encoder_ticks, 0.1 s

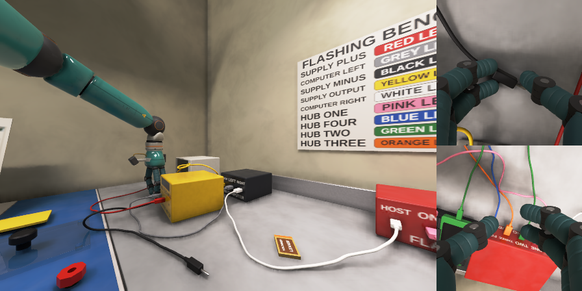R joints 119 75 -68 111 111 -100 -36, 447 -194 214, 0 0 -100, -21 98 0, 21, tips 0 -19 146, 12 19 147, -12 19 147. L joints 124 100 -125 87 -70 65 90, 458 544 22, 0 0 -100, 5 100 0, 21, tips 0 19 145, 12 -19 147, -12 -18 146. Torso joints 406. Base. Head 36 0. Camera 172 53 187, 81 59 0, 59 -81 0
3402,2896,1276,3310,3307,912,1636,21,0,-19,146,12,19,147,-12,19,147,3459,3183,627,3035,1254,2784,3067,21,0,19,145,12,-19,147,-12,-18,146,406,0,0,2048,2458,2048

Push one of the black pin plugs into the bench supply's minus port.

3402,2896,1276,3309,3307,912,1635,21,0,-19,146,12,18,147,-12,18,147,3458,3182,627,3034,1254,2784,3067,20,0,19,145,12,-18,147,-12,-18,146,406,0,0,2048,2457,2048
